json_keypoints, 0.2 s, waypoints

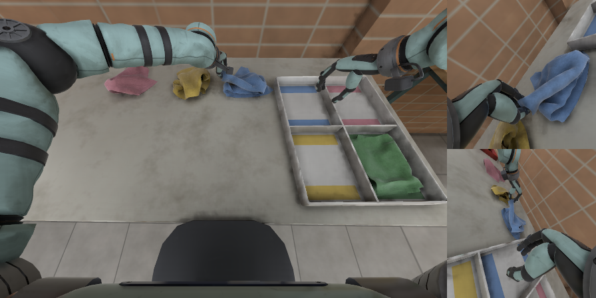R 504 -276 162, 0 0 -100, 86 50 0, 35, tips 12 16 105, 18 63 106, 4 63 105. L 690 8 75, 13 -4 -99, -94 30 -14, 0, tips 14 -38 102, 19 -49 105, 4 -44 103. Base. Head 0 49. Camera 194 -1 446, 46 0 -89, 0 -100 0
{"right": {"points": [504.0, -276.4, 281.7, 480.6, -290.0, 161.6, 528.1, -262.4, 161.8], "thumb": [12.4, 15.7, 104.8], "index": [17.8, 63.2, 105.5], "middle": [3.7, 63.2, 105.2]}, "left": {"points": [673.4, 13.4, 193.6, 680.2, 11.5, 73.3, 699.1, 5.4, 76.2], "thumb": [13.9, -38.4, 101.8], "index": [18.7, -48.8, 104.8], "middle": [3.5, -44.4, 103.1]}, "base": [0.0, 0.0, 0.000], "head": [0.000, 0.849]}

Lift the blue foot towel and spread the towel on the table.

{"right": {"points": [503.9, -276.2, 281.9, 480.4, -290.0, 161.8, 528.1, -262.2, 162.0], "thumb": [12.5, 16.0, 104.8], "index": [17.7, 62.5, 105.5], "middle": [3.7, 62.8, 105.2]}, "left": {"points": [673.8, 13.2, 193.6, 680.5, 11.2, 73.4, 699.4, 5.2, 76.2], "thumb": [14.7, -49.2, 97.3], "index": [17.4, -37.9, 100.6], "middle": [3.5, -42.7, 103.1]}, "base": [0.0, 0.1, 0.000]}
